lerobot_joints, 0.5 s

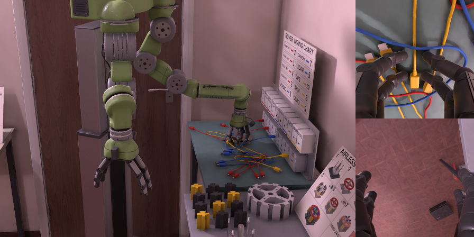R joints 63 5 75 39 105 165 38, 297 -618 265, 0 0 -100, 100 7 0, 126, tips 18 -74 147, 18 74 147, -18 74 147, -18 -74 147. L joints 23 -28 72 43 32 -105 70, 416 340 15, -1 1 -100, -50 -86 0, 21, tips 18 19 147, 18 -18 146, -18 -19 147, -18 19 147. Torso joints 822. Base. Camera 847 -1629 918, -33 87 -37, 93 36 1
{"right_j1.pos": 62.8, "right_j2.pos": 4.7, "right_j3.pos": 74.6, "right_j4.pos": 38.9, "right_j5.pos": 104.8, "right_j6.pos": 165.0, "right_j7.pos": 37.9, "right_grip.pos": 100, "right_thumb_x.pos": 18.4, "right_thumb_y.pos": -73.8, "right_thumb_z.pos": 146.7, "right_index_x.pos": 18.4, "right_index_y.pos": 73.7, "right_index_z.pos": 146.7, "right_middle_x.pos": -18.4, "right_middle_y.pos": 73.7, "right_middle_z.pos": 146.7, "right_ring_x.pos": -18.4, "right_ring_y.pos": -73.7, "right_ring_z.pos": 146.7, "left_j1.pos": 22.8, "left_j2.pos": -28.0, "left_j3.pos": 71.6, "left_j4.pos": 42.6, "left_j5.pos": 32.4, "left_j6.pos": -104.6, "left_j7.pos": 69.9, "left_grip.pos": 17, "left_thumb_x.pos": 18.4, "left_thumb_y.pos": 19.0, "left_thumb_z.pos": 146.5, "left_index_x.pos": 18.4, "left_index_y.pos": -18.1, "left_index_z.pos": 146.4, "left_middle_x.pos": -18.4, "left_middle_y.pos": -18.6, "left_middle_z.pos": 146.7, "left_ring_x.pos": -18.4, "left_ring_y.pos": 18.8, "left_ring_z.pos": 146.7, "t1.pos": 821.9, "forward.pos": 0.0, "left.pos": 0.0, "turn_left.pos": 0.0}

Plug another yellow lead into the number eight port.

{"right_j1.pos": 62.9, "right_j2.pos": 4.7, "right_j3.pos": 74.6, "right_j4.pos": 38.9, "right_j5.pos": 104.8, "right_j6.pos": 165.0, "right_j7.pos": 37.9, "right_grip.pos": 100, "right_thumb_x.pos": 18.4, "right_thumb_y.pos": -73.8, "right_thumb_z.pos": 146.7, "right_index_x.pos": 18.4, "right_index_y.pos": 73.6, "right_index_z.pos": 146.7, "right_middle_x.pos": -18.4, "right_middle_y.pos": 73.6, "right_middle_z.pos": 146.7, "right_ring_x.pos": -18.4, "right_ring_y.pos": -73.6, "right_ring_z.pos": 146.7, "left_j1.pos": 22.9, "left_j2.pos": -28.6, "left_j3.pos": 72.6, "left_j4.pos": 42.8, "left_j5.pos": 32.7, "left_j6.pos": -105.4, "left_j7.pos": 71.2, "left_grip.pos": 17, "left_thumb_x.pos": 18.4, "left_thumb_y.pos": 19.0, "left_thumb_z.pos": 146.5, "left_index_x.pos": 18.4, "left_index_y.pos": -18.6, "left_index_z.pos": 147.0, "left_middle_x.pos": -18.4, "left_middle_y.pos": -18.1, "left_middle_z.pos": 146.6, "left_ring_x.pos": -18.4, "left_ring_y.pos": 18.5, "left_ring_z.pos": 146.0, "t1.pos": 821.9, "forward.pos": 0.1, "left.pos": 0.1, "turn_left.pos": 0.0}
